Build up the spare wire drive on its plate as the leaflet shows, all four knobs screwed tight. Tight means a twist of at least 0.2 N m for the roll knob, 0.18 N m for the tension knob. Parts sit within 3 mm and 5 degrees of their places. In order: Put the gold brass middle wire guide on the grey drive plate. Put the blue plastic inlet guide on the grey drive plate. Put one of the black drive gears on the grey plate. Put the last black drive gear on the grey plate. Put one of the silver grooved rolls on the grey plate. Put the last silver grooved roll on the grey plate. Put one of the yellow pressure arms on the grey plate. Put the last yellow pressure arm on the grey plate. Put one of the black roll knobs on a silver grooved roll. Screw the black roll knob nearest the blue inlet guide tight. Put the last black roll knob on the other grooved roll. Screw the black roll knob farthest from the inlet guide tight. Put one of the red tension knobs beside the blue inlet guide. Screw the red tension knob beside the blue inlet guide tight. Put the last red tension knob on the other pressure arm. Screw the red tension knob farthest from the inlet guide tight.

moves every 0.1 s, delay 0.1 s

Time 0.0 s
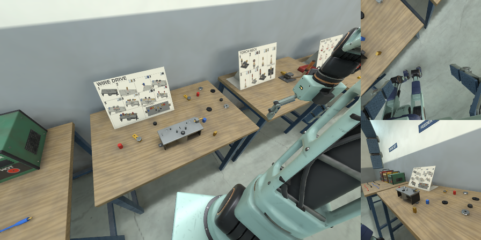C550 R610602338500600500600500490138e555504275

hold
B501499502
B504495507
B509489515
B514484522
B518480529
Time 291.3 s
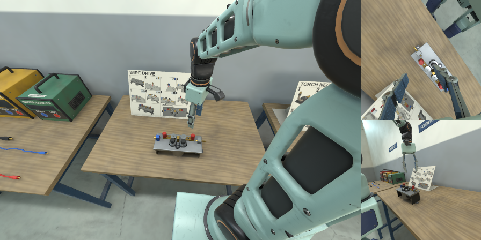C550 R516608345500600500452500412070e532501267

done
